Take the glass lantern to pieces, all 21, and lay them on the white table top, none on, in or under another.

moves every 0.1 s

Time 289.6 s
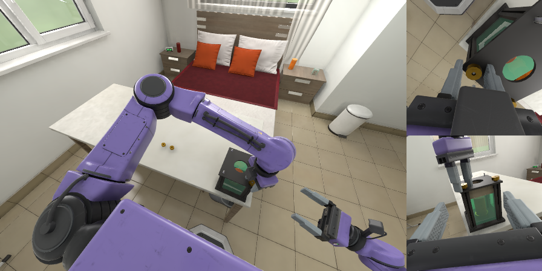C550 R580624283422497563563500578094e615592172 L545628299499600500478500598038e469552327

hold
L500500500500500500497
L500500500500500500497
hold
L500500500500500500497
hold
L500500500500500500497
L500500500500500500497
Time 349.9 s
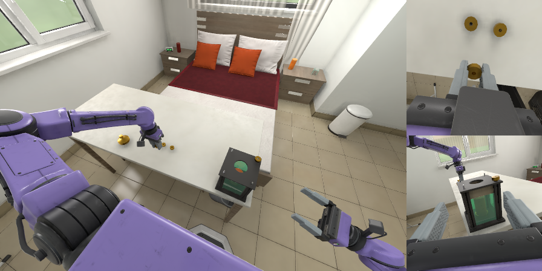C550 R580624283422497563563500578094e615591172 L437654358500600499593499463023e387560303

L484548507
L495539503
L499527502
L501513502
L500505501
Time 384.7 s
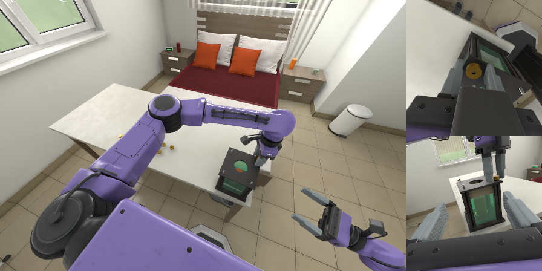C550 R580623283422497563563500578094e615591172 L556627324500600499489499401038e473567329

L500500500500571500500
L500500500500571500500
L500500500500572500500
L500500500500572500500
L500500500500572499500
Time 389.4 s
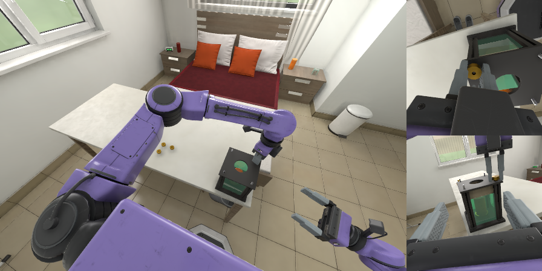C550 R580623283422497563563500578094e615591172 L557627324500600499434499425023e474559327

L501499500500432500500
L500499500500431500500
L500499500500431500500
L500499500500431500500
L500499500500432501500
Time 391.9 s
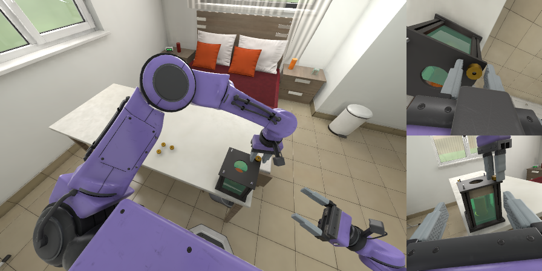C550 R580623283422496563563500578094e615591172 L556627325501600499599499485038e482534311

L500500499500509500500
L500500499500532500500
L500500500500554500500
L500500501500567500500
L500500500500571500500
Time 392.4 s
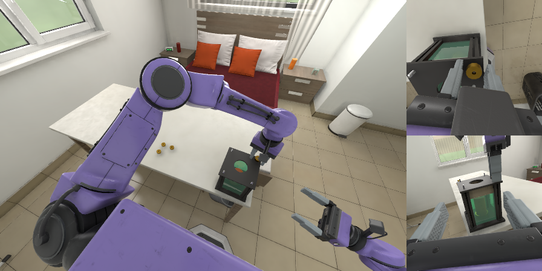C550 R580623283422497563563500578094e615591172 L557627325500600499569499427038e480537315

L500500500500572500500
L500500500500572500500
L499500500500571500500
L499500500500571500500
L499500500500571500500
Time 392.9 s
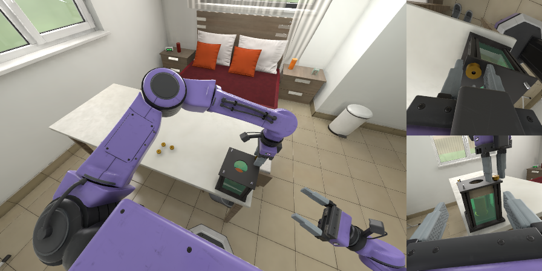C550 R580623283422497563563500578094e615591172 L556627324499600499475499403038e477545322

L500500500500572500500
L500500500500572500500
L500500500500571500500
L500500500500571500500
L500500500500562499500
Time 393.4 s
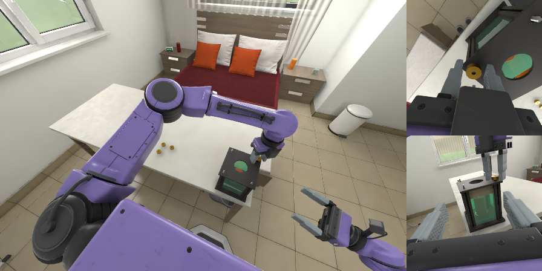C550 R580623283422497563563500578094e615591172 L556627324498600500400498491038e475554325

L500500500500539499500
L500500500500517500500
L500500500
hold
hold
L500500500500500500497
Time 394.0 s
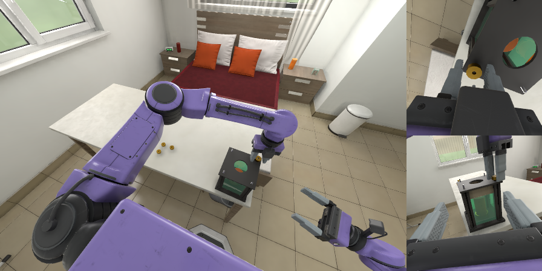C550 R580623283422496563563500578094e615591172 L556627324499600500401499515038e475556326

hold
hold
L500500500500500500497
hold
L499500500500500500497
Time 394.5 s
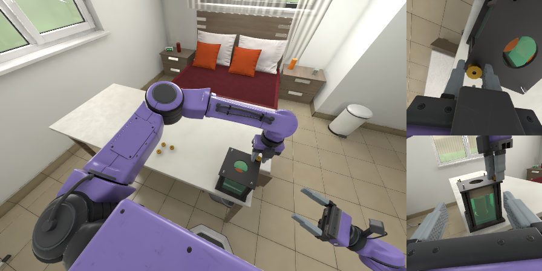C550 R580623283422496563563500578094e615591172 L557627324499600500401499516032e475556326

hold
L499500500500500500497
L500500500
L500500500500500500497
hold
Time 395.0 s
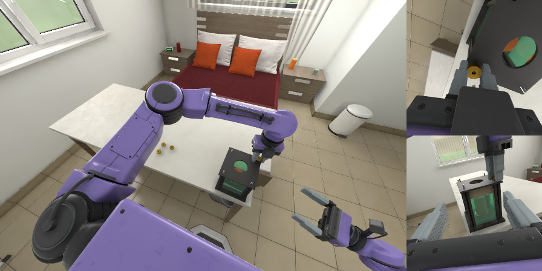C550 R580623283422496563563500578094e615591172 L556627324499600500401499516024e475556326

L500500500500500499497
hold
L500500500500500500497
L500500500500500500497
L500500500500500500497
L500500500500500500497
L500500500500500500497
L500500500500500500497
L500500500500500500497
L500500500500500500497
L500500500500500500497
L500500500500500500497
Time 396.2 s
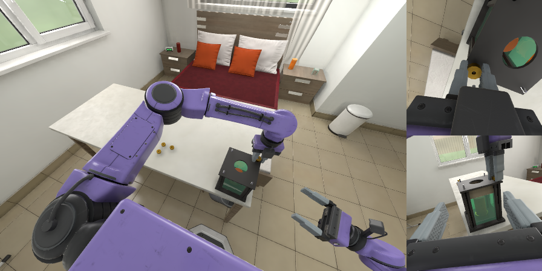C550 R580623283422497563563500578094e615591172 L557627324499600500401499516023e475556326

L500500500500491500497
L500500500500470500497
L500500500500449500500
L500500500500437500500
L500500500500434501500
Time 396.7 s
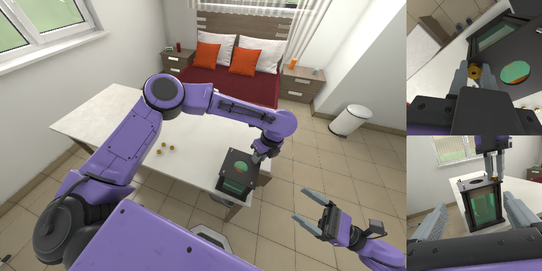C550 R580623283422497563563500578094e615591172 L557627324499600500411499455023e476550324

L500500500500433501500
L500500500500433501500
L500500500500433501500
L500500500500434501500
L500500500500434500500
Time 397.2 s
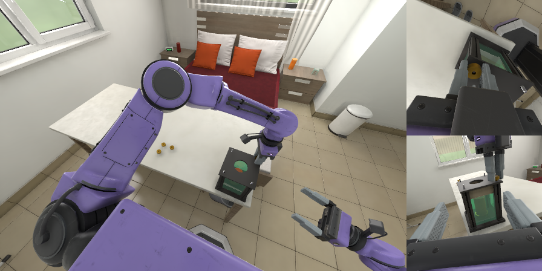C550 R580623283422496563563500578094e615591172 L557627325500600499494498400023e480539316

L500500500500434500500
L500500500500433500500
L500500500500433501500
L500500500500500500500
hold
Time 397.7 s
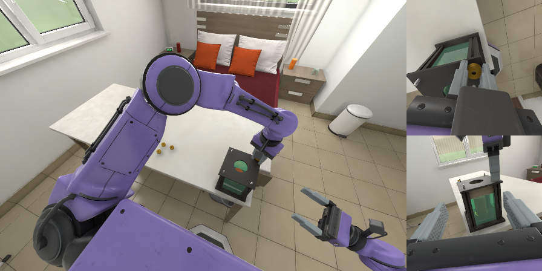C550 R580623283422496563563500578094e615591173 L556627325500600499555499417023e484532308

hold
hold
hold
L500500500500500500515
hold
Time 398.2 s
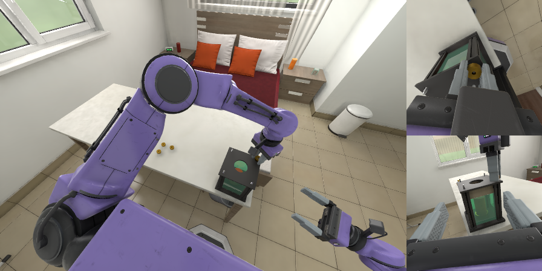C550 R580623283422497563563500578094e615591172 L557627325500600499545499411037e484533310

hold
hold
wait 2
Le493510514
Le486521525
Le482530532
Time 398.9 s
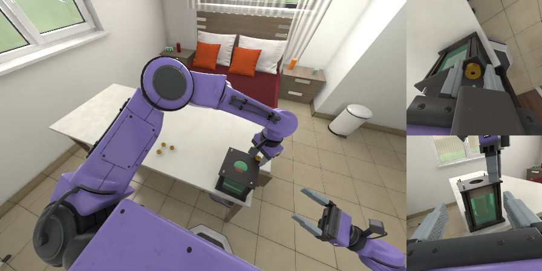C550 R580623283422496563563500578094e615591172 L557627324500600498545499411038e481536314

Le483536531
Le484540529
L500500500e486543525
Le489546521
Le491545516
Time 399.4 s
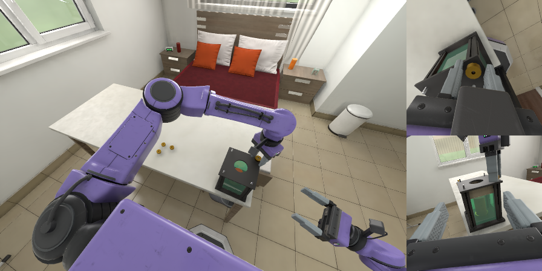C550 R580623283422497563563500578094e615591172 L557627324500600498545499411038e474554326

Le495535510
hold
hold
hold
L500500500
hold
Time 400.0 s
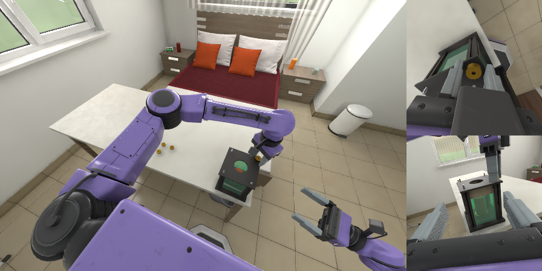C550 R580623283422496563563500578094e615591172 L557627325500600499545499411038e473563329

L500500500500509500500
L499500500500532500500
L499500500500554500500
L499500500500567500500
L500500500500571500500
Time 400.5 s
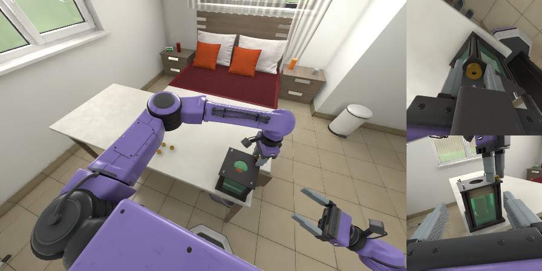C550 R580623283422497563563500578094e615591172 L556627325500600499492499400038e473565329

L500500500500572500500
L500500500500572500500
L500500500500571500500
L499500500500571500500
L499500500500571500500
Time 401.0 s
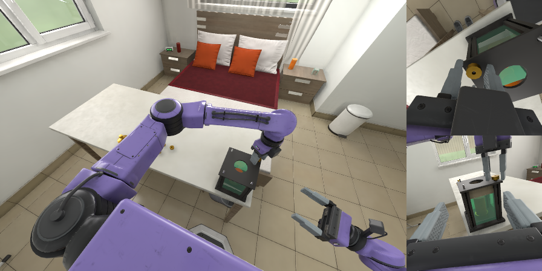C550 R580623283422497563563500578094e615591172 L556627324498600499407498464038e473571329

L500500500500572499500
L500501500500572499500
L500500500500572499500
L500500500501571500500
L500500500501562500500
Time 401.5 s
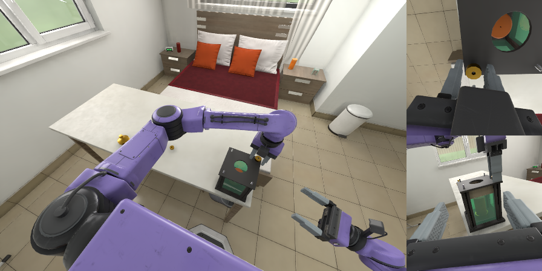C550 R580623283422497563563500578094e615591172 L556627324499600501427499568038e473577329

L500500500500539500500
L500500500500517500500
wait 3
L500500499500500500497
L500500499500500500497
L500500500
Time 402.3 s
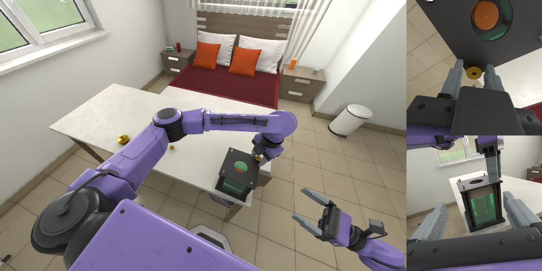C550 R580623283422496563563500578094e615591172 L556627324500600501455499589038e473579329

L500500501500500500497
L500500501500500500497
hold
L500500500500500500497
hold
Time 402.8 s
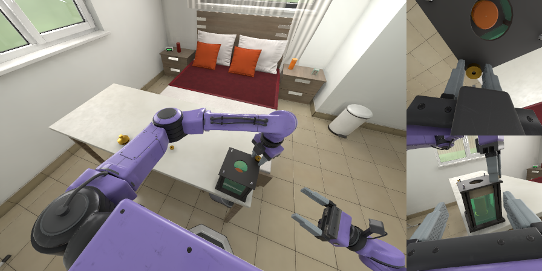C550 R580623283422497563563500578094e615591172 L556627325500600501455499589032e473579329

L500500500500500500497
hold
L500500500500500500497
hold
L499499499500500500497
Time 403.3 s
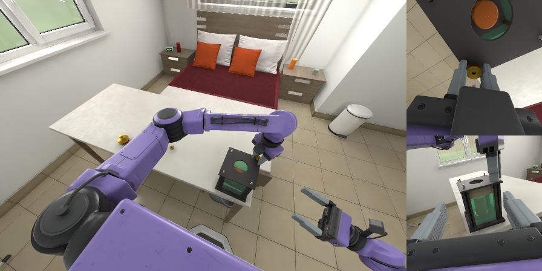C550 R580623283422497563563500578094e615591172 L556627325500600501455499589024e473579329

hold
L499499500500500500497
hold
L500500500500500500497
L500500500500500500497
L500500500500500500497
L500500500500500500497
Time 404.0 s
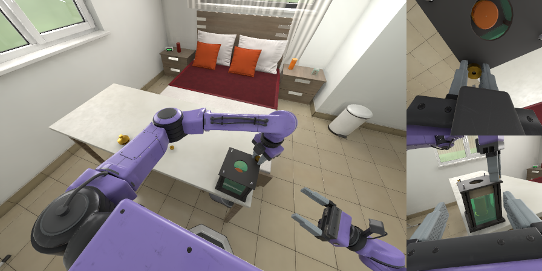C550 R580623283422497563563500578094e615591172 L556627325500600501455499589023e473579329

L500500500500500500497
L500500500500500500497
L500500500500500500497
L500500500500500500497
L500500500500500500497
L500500500500498500497
L500500500500481500497
L499500500500459500497
L499500500500442500497
L499500500500435500500
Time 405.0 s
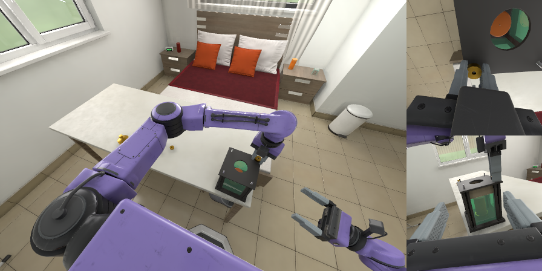C550 R580623283422496563563500578094e615591172 L556627325499600501417499555023e473574329

L500499500500433500500
L500499500500433500500
L500499499500433500500
L500499499500433500500
L500499499500433500500
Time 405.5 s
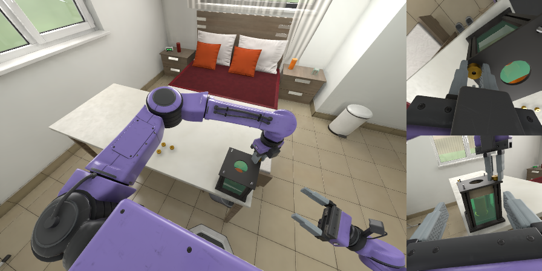C550 R580623283422497563563500578094e615591172 L557627324499600500411499455023e474561328

L500499499500433500500
L500499499500434500500
L500499499499434501500
L500499499499434500500
L500499499500433500500
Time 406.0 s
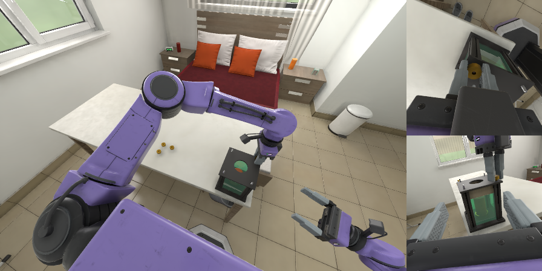C550 R580623283422497563563500578094e615591172 L557627324500600499494499400023e476548323

L500499499500433500500
L500499499500433501500
L500499499500433501500
L500499499500434500500
L500499499500434500500
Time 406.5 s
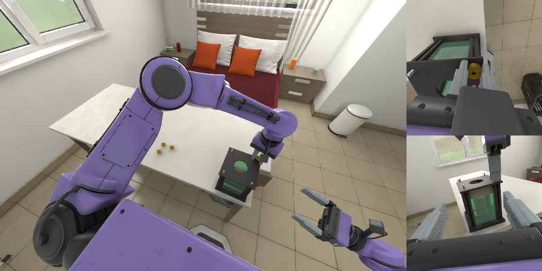C550 R580623283422497563563500578094e615591172 L556627324501600499583499445023e481536314

L500499500500442500500
L500499500500463500500
hold
hold
hold
hold
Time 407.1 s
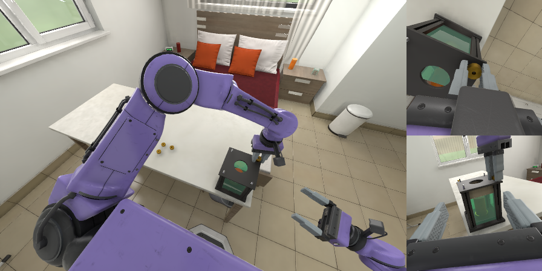C550 R580623283422497563563500578094e615591172 L556627325501600499599499484023e484532308

L500498500500500500497
L500498500500500500497
hold
hold
hold
L500498500500500500497
L500498500500500500497
L500498500500500500497
hold
hold
L500500500500500500515
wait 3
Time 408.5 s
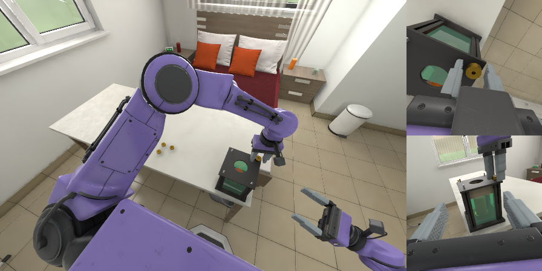C550 R580623283422496563563500578094e615591172 L557627325501600499599499484038e484532309

hold
L499500499500513500500
L499500499500537500500
L499500500500558500500
L500500501500569500500
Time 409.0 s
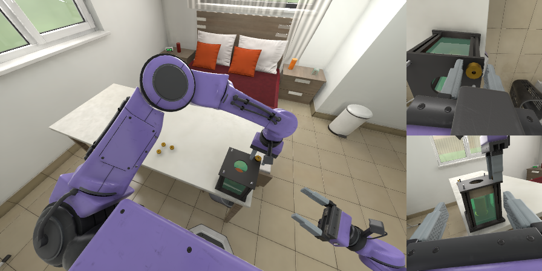C550 R580623283422496563563500578094e615591172 L556627325501600499580499440038e482534312

L500500501500571500500
L500500500500571500500
L500500499500571500500
L500500500500572500500
L499500500500572500500
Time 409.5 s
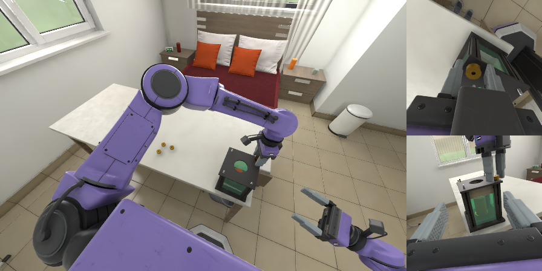C550 R580623283422497563563500578094e615591172 L557627325499600499481499402038e478542319

L499500500500572500500
L500500500500571500500
L500500500500571500500
L500500501500571500500
L500500501500571499500
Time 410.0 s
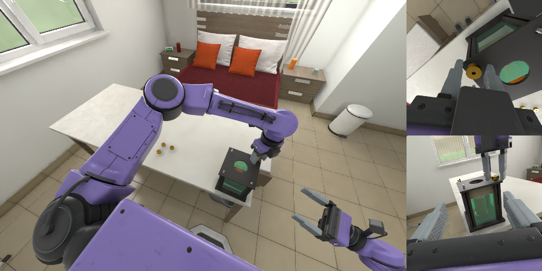C550 R580623283422497563563500578094e615591172 L556627324498600500403498475038e476551324

L500500500500558499500
L500500500500534500500
hold
L500500499501503500500
hold
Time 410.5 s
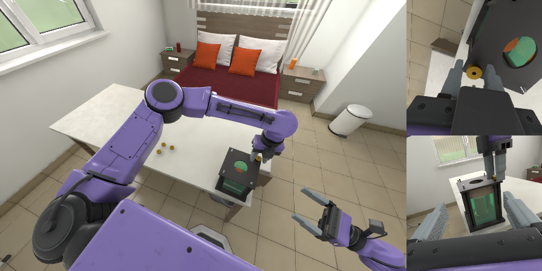C550 R580623283422496563563500578094e615591172 L556627324499600501401499516038e475554326

hold
hold
L500500500500500500497
L500500500500500500497
L500500500500500500497
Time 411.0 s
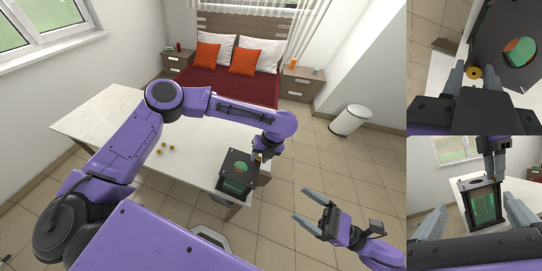C550 R580623283422496563563500578094e615591172 L556627324499600501401499516033e475554326

hold
L500500500500500500497
hold
L500500500500500500497
hold
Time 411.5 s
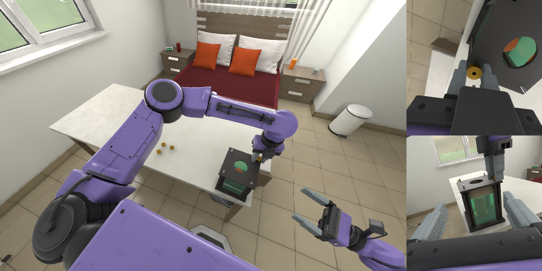C550 R580623283422497563563500578094e615591172 L557627324499600501401499516027e475554326

L499500500500500500497
hold
L500500500500500500497
hold
L500500500500500500497
L500500500500500500497
L500500500500500500497
L500500500500500500497
L500500500500500500497
L500500500500500500497
L500500500500500500497
L500500500500500500497
L500500500500500500497
L500500500500500500497
L500500500500496500497
L500500500500477500497
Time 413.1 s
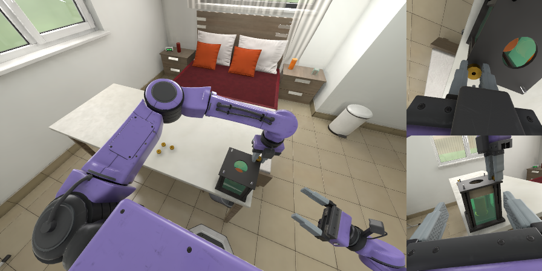C550 R580623283422497563563500578094e615591172 L556627324499600501401499515023e475554326

L500500500500455500497
L500500500500439500500
L500500500500434500500
L500500500500433500500
L500500500500433500500
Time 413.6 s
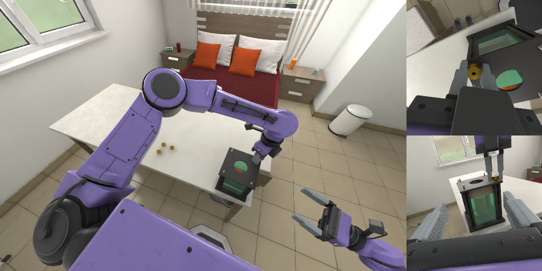C550 R580623283422496563563500578094e615591172 L557627324499600500418499443023e478544321

L500500500500434500500
L500500500500434500500
L500500500500434500500
L500500500500433500500
L500500500500433500500
